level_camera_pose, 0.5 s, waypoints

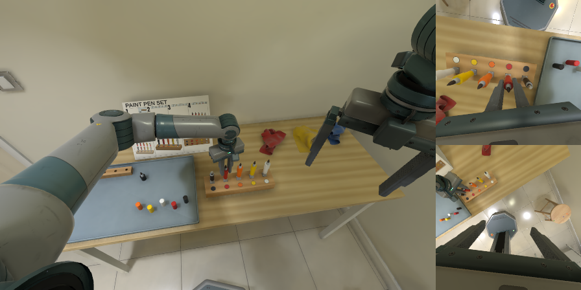R 259 326 215, 0 100 -1, 86 0 -51, 128. L 32 692 466, 0 100 0, -91 0 -42, 24. Base. Camera 815, 0 75 67, 100 0 0
R565582304500600499586500449128 L508673367500600500409500458024 B500500500

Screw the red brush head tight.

L508673367500600500405500530018
